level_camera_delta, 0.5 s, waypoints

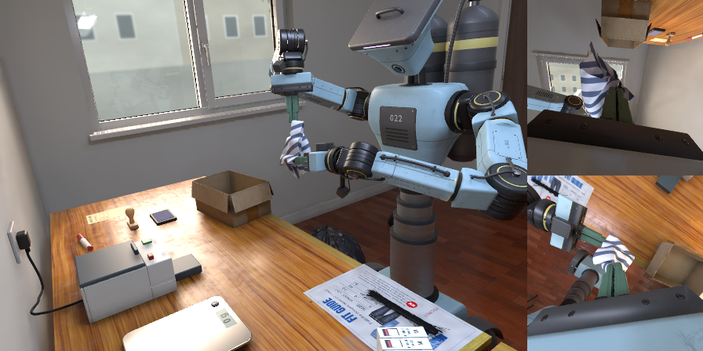R 71 148 998, -4 98 -17, -97 0 24, 2. L 81 258 951, -60 15 79, -80 -14 -59, 2. Camera 510, -3 30 96, 100 9 0

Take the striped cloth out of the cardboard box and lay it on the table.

R500500500500500500498 L499499498501500501498
